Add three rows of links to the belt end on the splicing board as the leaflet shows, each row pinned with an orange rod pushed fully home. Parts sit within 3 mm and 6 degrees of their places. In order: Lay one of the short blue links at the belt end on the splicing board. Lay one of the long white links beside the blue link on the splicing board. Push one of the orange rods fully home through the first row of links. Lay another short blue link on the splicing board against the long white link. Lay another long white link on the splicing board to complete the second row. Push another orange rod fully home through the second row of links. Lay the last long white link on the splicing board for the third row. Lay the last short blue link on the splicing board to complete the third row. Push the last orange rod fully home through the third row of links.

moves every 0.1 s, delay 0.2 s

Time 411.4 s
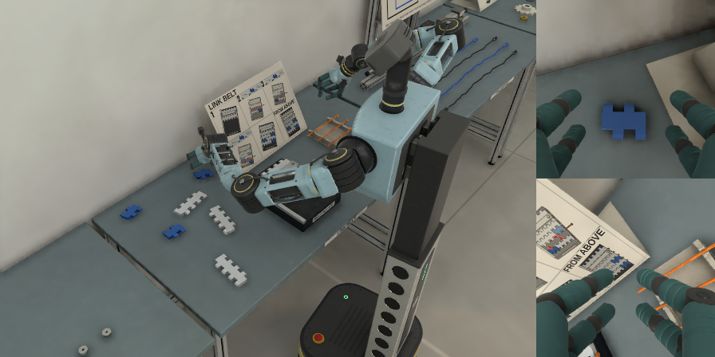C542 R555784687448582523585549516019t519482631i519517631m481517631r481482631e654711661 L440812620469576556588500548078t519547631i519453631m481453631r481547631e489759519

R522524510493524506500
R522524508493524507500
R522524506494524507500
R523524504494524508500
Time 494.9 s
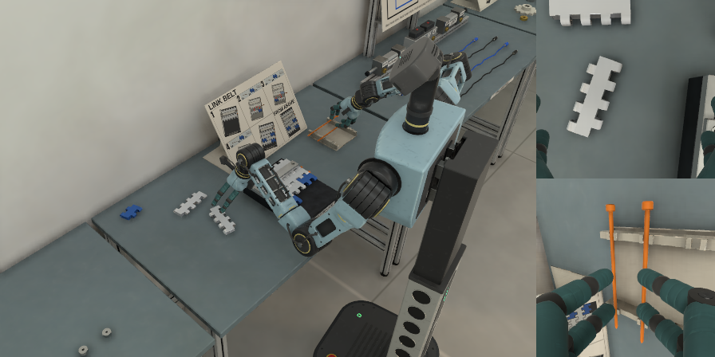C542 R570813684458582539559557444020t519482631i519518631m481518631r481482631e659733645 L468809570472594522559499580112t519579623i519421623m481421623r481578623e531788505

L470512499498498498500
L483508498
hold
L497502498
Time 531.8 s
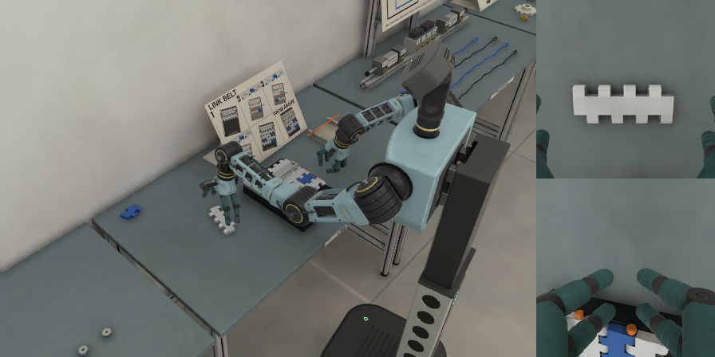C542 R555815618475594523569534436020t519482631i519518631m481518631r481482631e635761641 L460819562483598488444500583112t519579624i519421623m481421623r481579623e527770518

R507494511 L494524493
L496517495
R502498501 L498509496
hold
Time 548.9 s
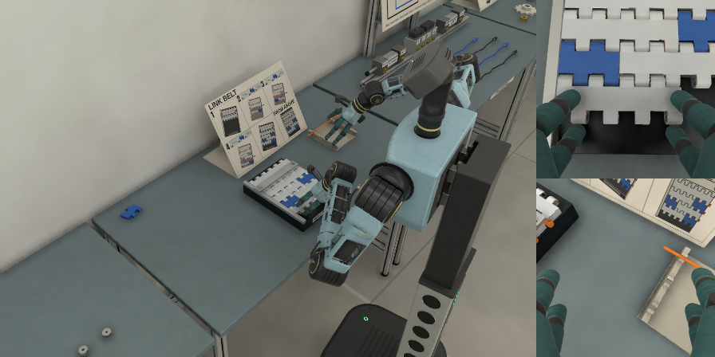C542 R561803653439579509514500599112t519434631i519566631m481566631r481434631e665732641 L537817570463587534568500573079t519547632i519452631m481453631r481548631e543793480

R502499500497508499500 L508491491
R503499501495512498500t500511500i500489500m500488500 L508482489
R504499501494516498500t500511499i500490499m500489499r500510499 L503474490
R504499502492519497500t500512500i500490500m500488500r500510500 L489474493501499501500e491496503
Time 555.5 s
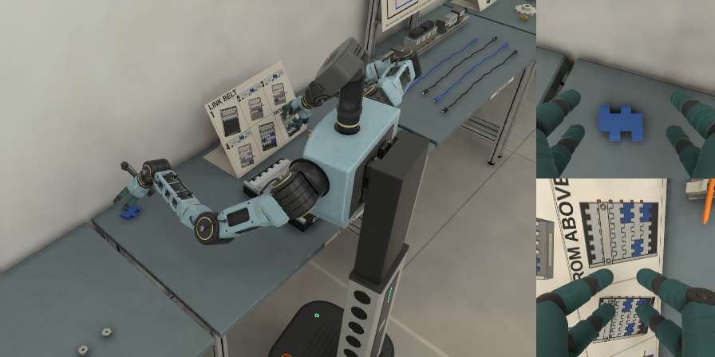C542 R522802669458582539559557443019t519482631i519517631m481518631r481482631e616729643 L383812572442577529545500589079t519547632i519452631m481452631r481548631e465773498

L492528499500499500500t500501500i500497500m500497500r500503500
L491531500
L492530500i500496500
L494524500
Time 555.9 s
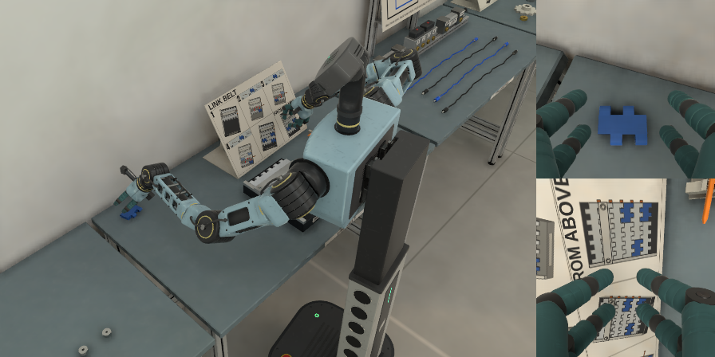C542 R522802669458582539559557443019t519482631i519517631m481518631r481482631e617729643 L381817572443577529545500589072t519546631i519457631m481458631r481542631e465772500

L496517500
hold
hold
hold
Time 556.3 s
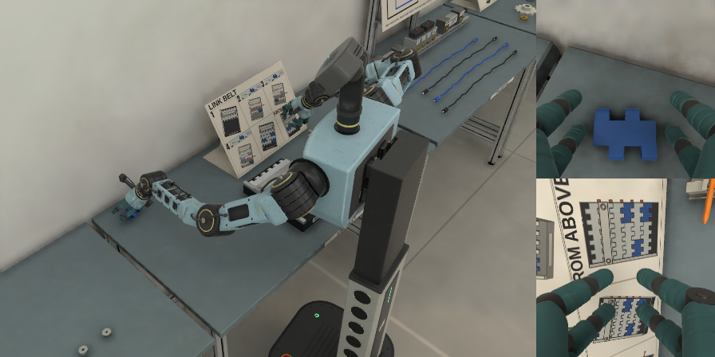C542 R522802669458582539559557443019t519482631i519517631m481518631r481482631e617729643 L378826572442577528544500590077t519547631i519453631m481453631r481547631e465771505

L501500498
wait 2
Lt500494500i500505500m500506500r500494500
Lt500488500i500511500m500512500r500488500
Lt500488500i500511500r500488500
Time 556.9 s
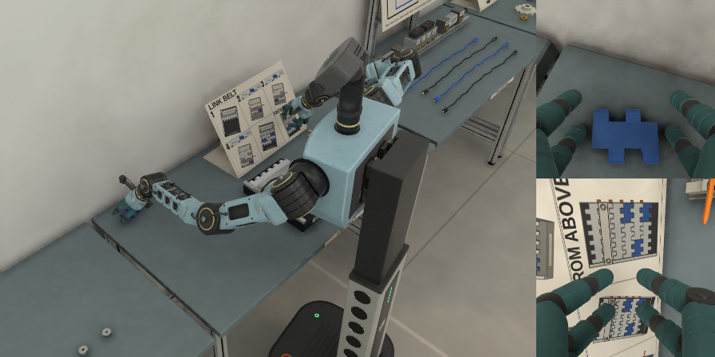C542 R522802669458582539559557443019t519482631i519517631m481518631r481482631e617729643 L378827572442577528544500590077t519547631i519453631m481453631r481547631e466771505

Lt500488500i500511500m500512500r500488500
Lt500495500i500505500m500505500r500495500
Lt500496500i500505500m500499500r500501500
Lt500498499i500504499m500504499r500495499
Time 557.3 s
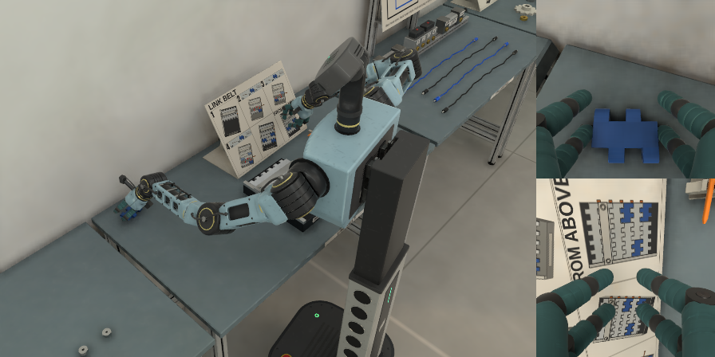C542 R522802669458582539559557443019t519482631i519517631m481518631r481482631e617729643 L378827572442577528544500590055t519534631i519464631m481462631r481538631e465771505

Lt500489497i500517496m500518497r500482497
Lt500480494i500530490m500533491r500467491
Lt500476492i500535485m500542486r500459486
L500499499t500508502i500490502m500507500r500493500
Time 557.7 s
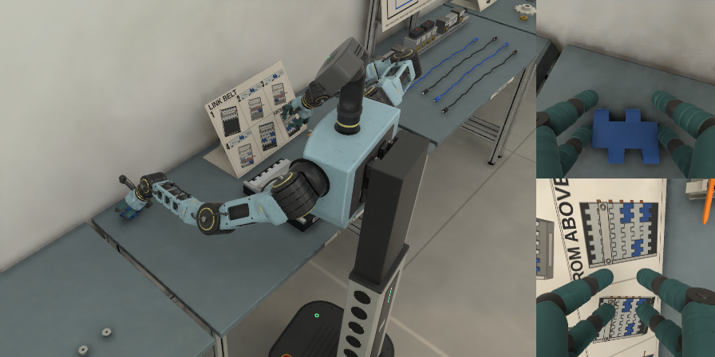C542 R522802669458582539559557443019t519482631i519517631m481518631r481482631e616729643 L378827572442577528544500590042t519529630i519471631m481462631r481537631e465771505

L501492499i500479507m500508501r500492501
L502483498m500510501r500491501
L506469496m500512500r500489500
L511457493t500502501m500513499r500487499
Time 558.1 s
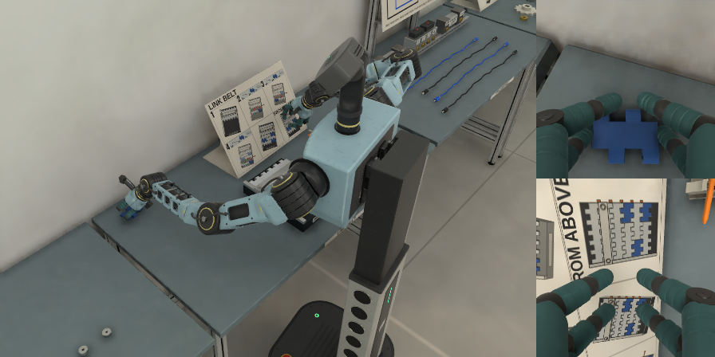C542 R522802669458582539559557443019t519482631i519517631m481518631r481482631e616729643 L378827572442577528544500590024t519523629i519483628m481463631r481537631e465771505

L514453492m500514498r500485498e496504476
L514456491m500516498r500484498e495501479
L511465493m500517498r500483498
L508475495m500518497r500482497
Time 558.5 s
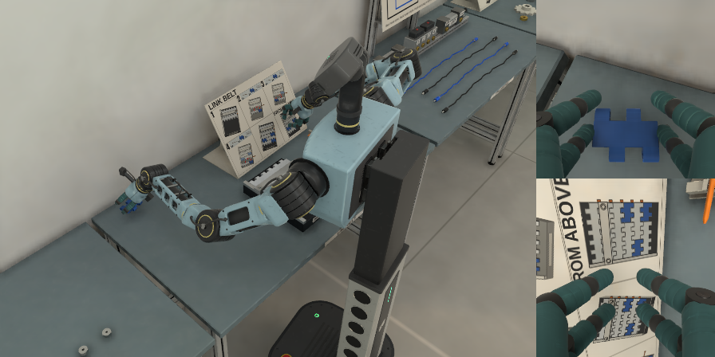C542 R522802669458582539559557443019t519482631i519517631m481518631r481482631e617729643 L381816571442577528544500590043t519530631i519471631m481463632r481537632e465773499

L505485497m500519497r500480497
Lm500520496r500479496
Lm500522496r500478496
Lm500523495r500477495
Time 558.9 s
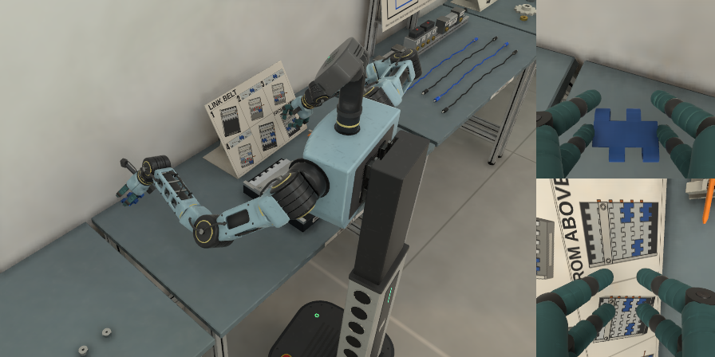C542 R522802669458582539559557443019t519482631i519517631m481518631r481482631e617729643 L384806570442577528544500590043t519530631i519471631m481463632r481537632e464773495

Lm500524495r500476495
Lm500525494r500475494
Lm500526494r500473494
Lm500527493r500472493 B495496500
Lm500528493r500471493 B485489500
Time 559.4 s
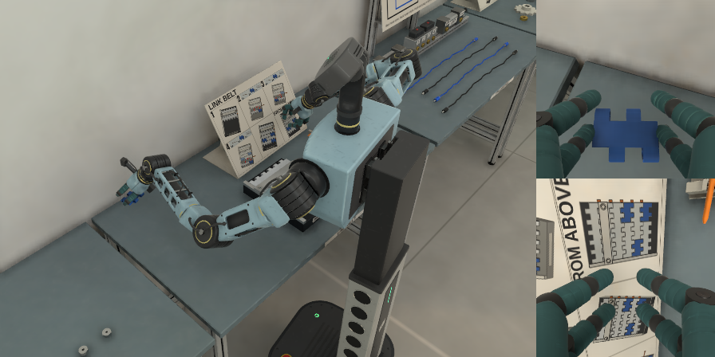C542 R522802669458582539559557443019t519482631i519517631m481518631r481482631e617729643 L384806570442577528544500590043t519530631i519471631m481464632r481537632e464773495

L503498499m500529492r500470492 B474481500
Lm500530492r500469492 B465475500
Lm500531491r500468491 B458469500
Lm500532490r500467490 B452464500
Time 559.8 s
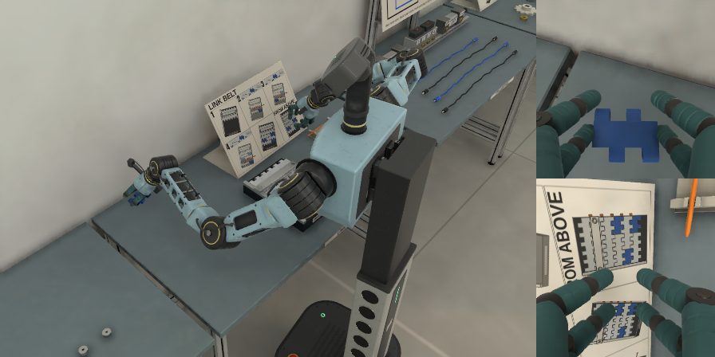C542 R530802669459582539560557444019t519482631i519517631m481518631r481482631e624729643 L392807570443577528544500590043t519530631i519471631m481464632r481536632e471773495

Lm500533490r500466490 B448462500
Lm500534489r500465489 B447462500
Lm500535489r500464488 B449463500
Lm500536488 B452465500
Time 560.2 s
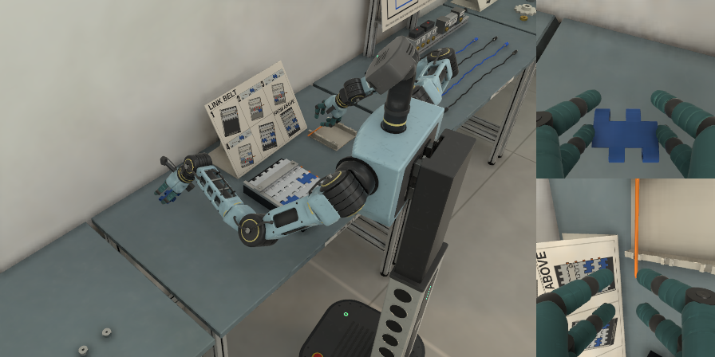C542 R557802671458582539559557443019t519482631i519517631m481518631r481482631e648729645 L419806571442577528544500590043t519530631i519471631m481464631r481536632e495773496

Lm500537488r500463487 B458469500
Lm500538487r500462487 B466475500
Lm500539487r500461487 B476482500
Lm500540486r500461486 B486490500
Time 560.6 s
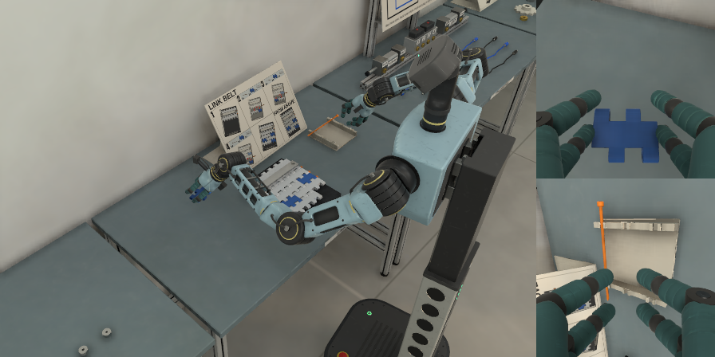C542 R581802672458582539559557443019t519482631i519517631m481518631r481482631e673729646 L443805573442576528544500590043t519530631i519471631m481464631r481536631e520773498

Lr500460486
Lm500541486r500459486
Lm500542485r500459485
Lr500458485
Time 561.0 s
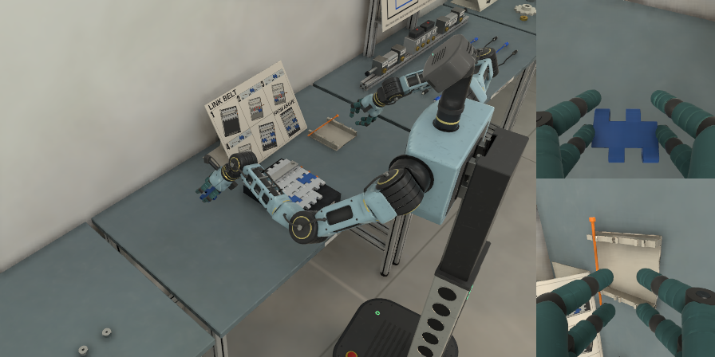C542 R587802672458582539559557444019t519482631i519517631m481518631r481482631e681730647 L449806573442577528544500590043t519530631i519471631m481464631r481536632e529772498

Lm500543485r500457485
Lm500544485
Lm500544484r500456484
hold
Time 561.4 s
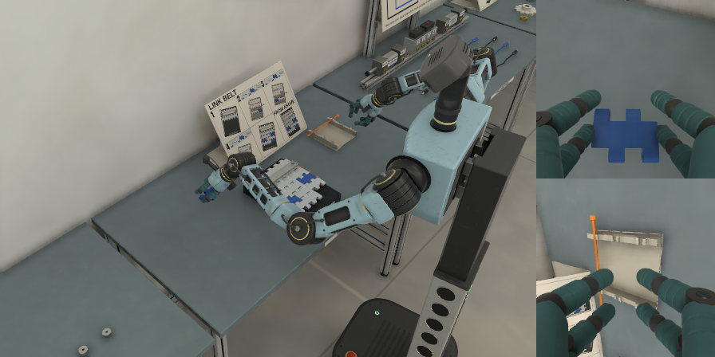C542 R587802672458582539559557444019t519482631i519517631m481518631r481482631e681729646 L449806573442577528544500590043t519530631i519471631m481464632r481536632e529773498

hold
hold
hold
L510498500500501500500
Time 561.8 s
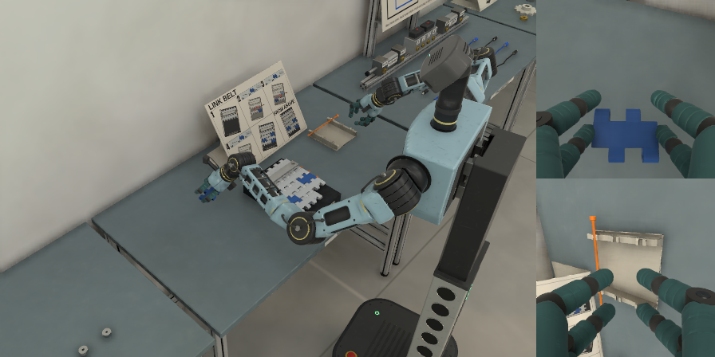C542 R587802673458582539559557443019t519482631i519517631m481518631r481482631e681729646 L448806573442577528544500590043t519530631i519471631m481464632r481536632e529773498

L520497503
L537496506500503500500
L552495509500504500500
L564495511500505500500
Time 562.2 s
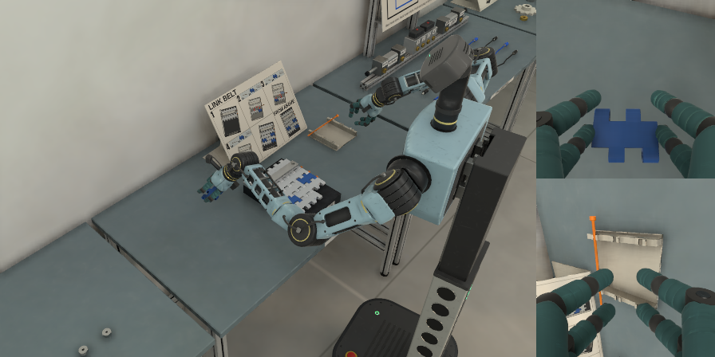C542 R587802673458582539559557443019t519482631i519517631m481518631r481482631e681729646 L452805573442577529545500590043t519530631i519471631m481464632r481536632e529774497

L570495513500506500500
L572496513500506499500e517516491
L573497513500506499500e516515493
L573498513500506499500e516514496
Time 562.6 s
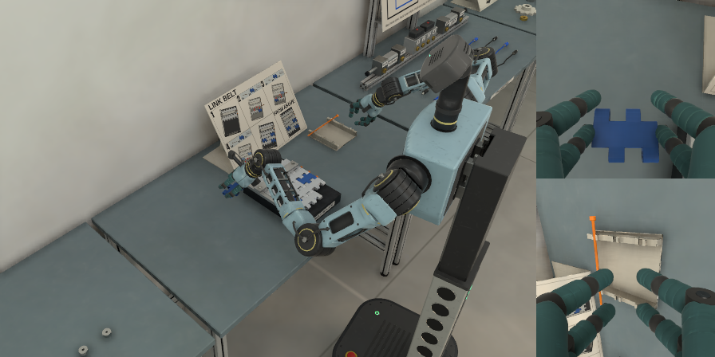C542 R587802673458582539559557443019t519482631i519517631m481518631r481482631e681729646 L471804577443576532549500587043t519530631i519471631m481464632r481536632e534779493

L574499513500506499500e518514500
L574499514500506499500e519514503
L574500514500506499500e520513506
L574500513500506500500e520513508
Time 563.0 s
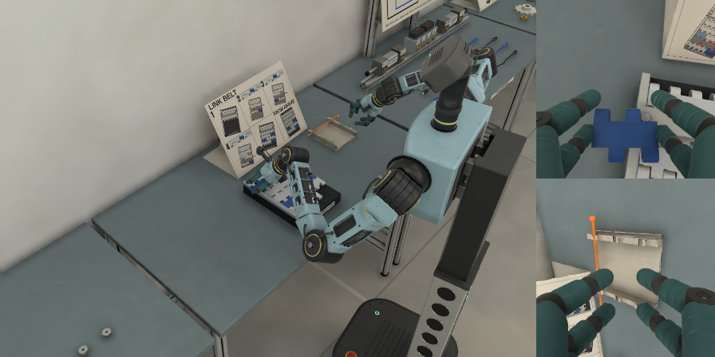C542 R587802673458582539559557443019t519482631i519517631m481518631r481482631e681729646 L494803582446576535555500584043t519530631i519471631m481464632r481536632e539784491

L573501513500506500500e521512510
L573503513500506499500e522512512
L573504513500507499500e523511514
L573506513500506499500e524510515
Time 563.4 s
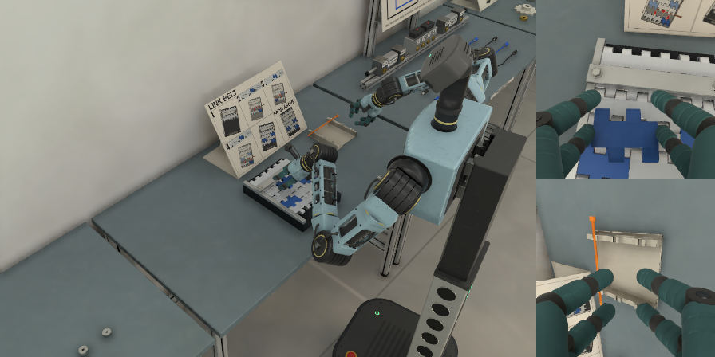C542 R587802673458582539559557443019t519482631i519517631m481518631r481482631e681729646 L517804587448576539560500580043t519530631i519471631m481464632r481536632e546788493

L571506513500506500500e524509515
L564507511500505500500e522507515
L554506509500505500500
L541506506500504499500
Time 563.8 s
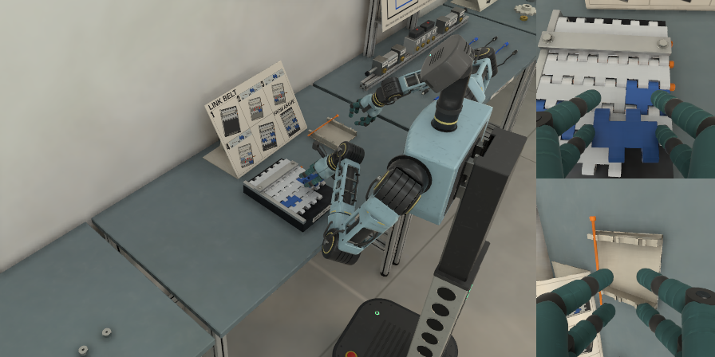C542 R587802673458582539559557443019t519482631i519517631m481518631r481482631e681729646 L540806591451576542565500576043t519530631i519471631m481464632r481536632e553792497

L531505505
L519503502
hold
L504500499500501500500
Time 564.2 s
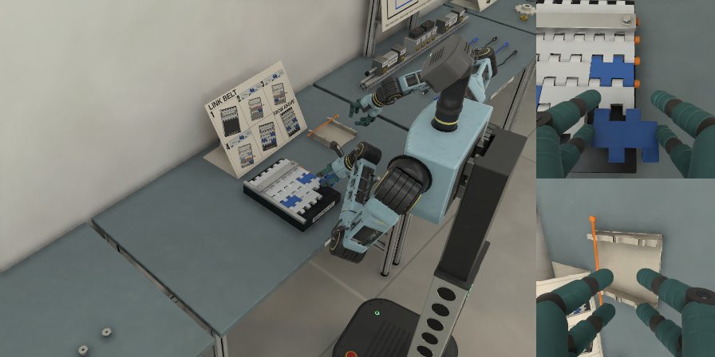C542 R587802673458582539559557443019t519482631i519517631m481518631r481482631e681729647 L553808594453577544568500573043t519530631i519471631m481464632r481536632e559793501

L501500499
hold
hold
L500505498
